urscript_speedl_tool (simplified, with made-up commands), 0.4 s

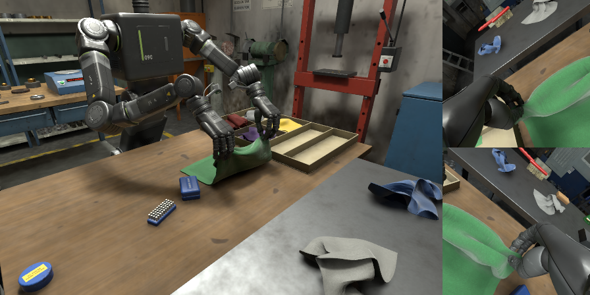R 0 348 712, 4 100 5, 75 0 -66, 3, tips 18 41 122, 24 59 126, 3 60 127, -12 52 122, -28 53 109. L 145 349 855, -6 100 -5, -68 0 74, 0, tips 17 -43 122, 24 -58 126, 4 -57 125, -13 -52 122, -28 -54 109. Base. Camera 1272, -1 42 91, 100 2 0

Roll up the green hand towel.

right: speedl(in_tool([-0.004, -0.006, 0.046, 0.00, 0.00, 0.00]), a=5)
right: rq_move(255)
right: set_thumb([0.000, 0.000, 0.000])
right: set_index([0.000, 0.000, 0.000])
right: set_middle([0.000, 0.000, 0.000])
right: set_ring([0.000, 0.000, 0.000])
right: set_little([0.000, 0.000, 0.000])
left: speedl(in_tool([-0.002, 0.005, 0.048, 0.00, 0.00, 0.00]), a=5)
left: rq_move(255)
left: set_thumb([0.000, 0.000, 0.000])
left: set_index([0.000, 0.000, 0.000])
left: set_middle([0.000, 0.000, 0.000])
left: set_ring([0.000, 0.000, 0.000])
left: set_little([0.000, 0.000, 0.000])
set_base([0.000, 0.000, 0.000])
